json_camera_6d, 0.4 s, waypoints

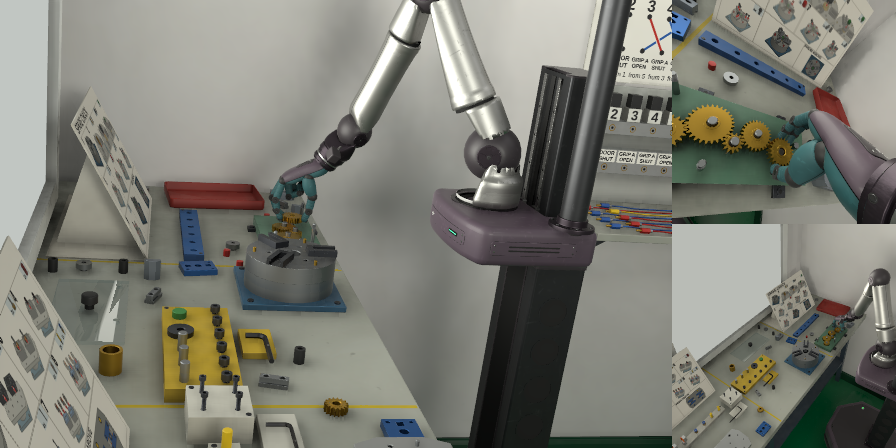R -97 -21 1984, -12 95 29, -98 -15 10, 39, tips 14 20 125, 24 75 126, 6 75 125, -10 43 56, -22 42 51. Base. Camera 631, 11 -95 -30
{"arm": {"position": [-0.097, -0.021, 1.984], "rotation": [-0.142, 0.277, -0.950, -0.983, -0.152, 0.103], "gripper": 0.039, "thumb": [0.014, 0.020, 0.125], "index": [0.024, 0.075, 0.126], "middle": [0.006, 0.075, 0.125], "ring": [-0.010, 0.043, 0.056], "little": [-0.022, 0.042, 0.051]}, "base": [0.000, 0.000, 0.000]}

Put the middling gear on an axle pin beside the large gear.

{"arm": {"position": [-0.098, -0.014, 1.986], "rotation": [-0.142, 0.276, -0.950, -0.983, -0.152, 0.103], "gripper": 0.025, "thumb": [0.016, 0.036, 0.122], "index": [0.022, 0.067, 0.124], "middle": [0.006, 0.067, 0.123], "ring": [-0.011, 0.042, 0.056], "little": [-0.021, 0.041, 0.052]}, "base": [0.000, 0.000, 0.000]}
